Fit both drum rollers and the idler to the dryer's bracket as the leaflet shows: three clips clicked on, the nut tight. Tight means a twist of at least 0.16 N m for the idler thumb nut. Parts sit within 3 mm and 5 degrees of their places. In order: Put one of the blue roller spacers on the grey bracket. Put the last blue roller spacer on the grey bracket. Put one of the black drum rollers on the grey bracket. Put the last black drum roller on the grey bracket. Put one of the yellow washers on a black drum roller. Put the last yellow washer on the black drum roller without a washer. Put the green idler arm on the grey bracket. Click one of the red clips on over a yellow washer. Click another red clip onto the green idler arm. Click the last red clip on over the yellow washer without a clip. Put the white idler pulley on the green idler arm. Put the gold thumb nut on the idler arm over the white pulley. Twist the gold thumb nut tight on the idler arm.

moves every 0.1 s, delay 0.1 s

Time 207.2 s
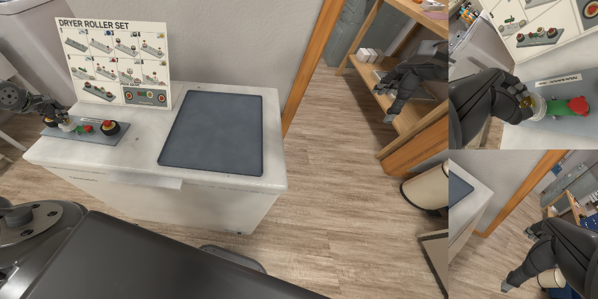C553 R584556324500600499530500595080t513490603i518589604m503589605r489590602l476588586e620519238 L361600357501600499534499406017t514475604i520446605m504445605r492466549l482467545e376538263

L500500499501542500500r500499499l500499499
L500500500501543500500
L500500500501543500500
L500500500501543500500
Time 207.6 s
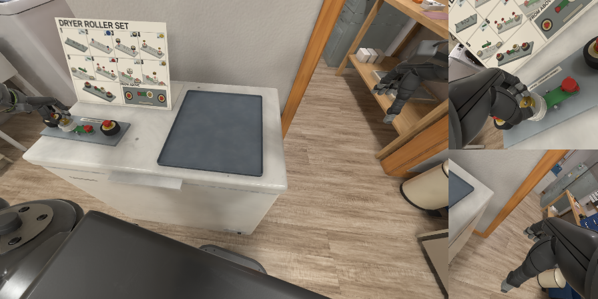C553 R584556324500600500530500595080t513490603i518589604m503589605r489590602l476588586e620519238 L361600357500600499488499401017t514475604i520446605m504445605r492466548l482466543e375542265

L501500500500543500500t499481493r499499499l500499500
L501500499500536499500t499489497i499505499m500506498r500499500
Lt500499500i500501500m500501500r500501500l500501500
L501500499500500500500t500501500i500499500m500499500r500501500l500501500
